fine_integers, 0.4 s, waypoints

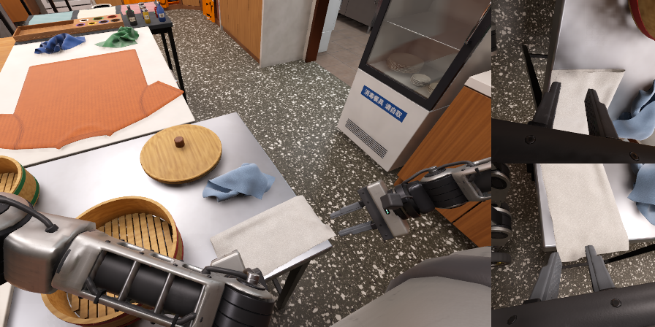R 262 -341 820, 32 62 -72, 91 2 42, 32. L 247 -70 828, 42 -10 -90, 91 2 42, 33. Base. Head -24 48. Camera 112 -32 1322, 61 -27 -74, -41 -91 0
26247,-34106,82015,-17765,-21143,-10964,3177,24746,-6962,82757,19401,19345,3292,3256,0,0,0,-4186,8393

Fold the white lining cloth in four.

26704,-36136,83476,-19751,-17904,-9282,3177,25006,-5304,87572,19892,20002,2742,3855,-25,0,0,-4186,8395
